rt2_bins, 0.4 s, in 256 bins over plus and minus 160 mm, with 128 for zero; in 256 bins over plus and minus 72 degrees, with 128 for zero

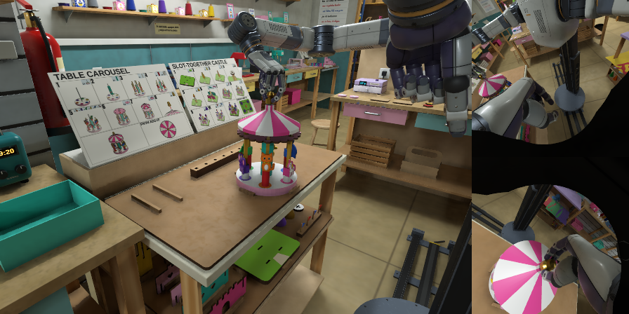R 528 -249 301, 0 0 -100, -76 65 0, 20, tips 16 27 124, 24 62 125, 6 62 125, -10 43 56, -22 42 51. L 401 319 385, -29 17 -94, 50 87 0, 6, tips 15 -32 124, 15 -62 125, 7 -43 74, -10 -40 66, -21 -39 59. Base. Camera 658 624 471, -2 -92 -39, -100 2 0

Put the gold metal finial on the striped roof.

0 129 128 128 128 128 69 246 130 144 121 127 121 125 128 121 124 128 128 129 128 128 128 128 128 128 128 128 128 239 128 128 128 128 128 128 128 128 128 128 128 128 128 128 128 128 128 128
